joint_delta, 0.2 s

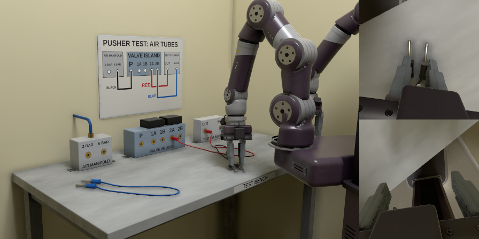R joints -40 10 9 126 0 35 40, 286 1 94, 0 0 -100, 0 -100 0, 94. L joints 30 0 31 135 -15 23 159, 205 300 28, -17 2 -99, 9 100 1, 25. Torso joints 652. Base. Camera -932 766 393, 96 -23 -18, -23 -97 1

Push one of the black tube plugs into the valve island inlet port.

L499500501499498500502500 B500500500
